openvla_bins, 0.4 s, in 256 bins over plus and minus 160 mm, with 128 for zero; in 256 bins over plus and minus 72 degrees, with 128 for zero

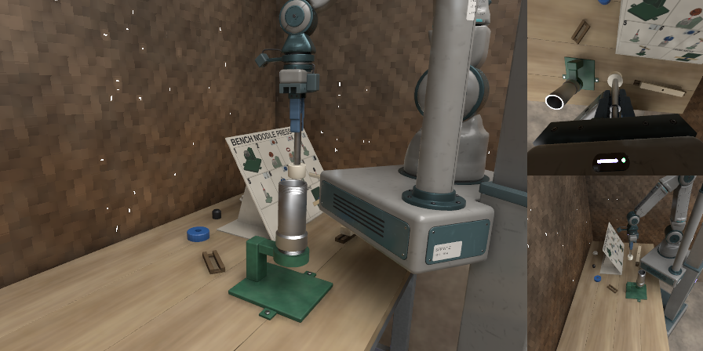R 75 -110 799, 1 97 25, 38 -23 90, 15. Base. Camera 390, 0 -97 -24

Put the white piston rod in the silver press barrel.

104 107 61 128 126 127 0 128 128 128
